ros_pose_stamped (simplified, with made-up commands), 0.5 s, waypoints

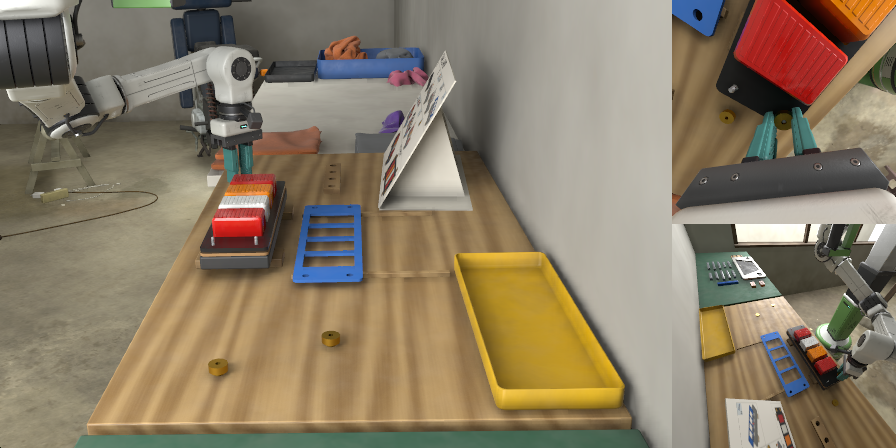R 419 539 72, 0 0 -100, -57 -82 0, 24. Base. Camera 937 -939 533, -20 92 -35, 98 20 -3
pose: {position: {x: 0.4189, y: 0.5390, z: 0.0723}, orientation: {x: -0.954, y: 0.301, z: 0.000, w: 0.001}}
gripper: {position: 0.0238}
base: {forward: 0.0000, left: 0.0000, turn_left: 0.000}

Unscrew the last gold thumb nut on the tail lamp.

pose: {position: {x: 0.4190, y: 0.5393, z: 0.0719}, orientation: {x: -0.997, y: -0.080, z: -0.001, w: 0.001}}
gripper: {position: 0.0388}
base: {forward: 0.0001, left: -0.0001, turn_left: 0.000}
